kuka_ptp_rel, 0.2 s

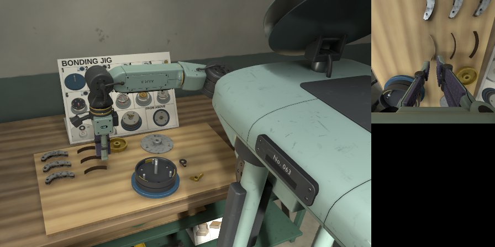R joints 13 104 -84 104 -75 93 4, 594 316 77, -1 -1 -100, 100 -3 -1, 16. Torso joints 612. Base. Camera -271 462 726, 77 -37 -52, -39 -92 8

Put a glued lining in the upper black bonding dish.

PTP_REL {A1 -2.92, A2 -1.07, A3 -1.89, A4 -2.28, A5 -1.63, A6 -0.73, A7 -2.53}
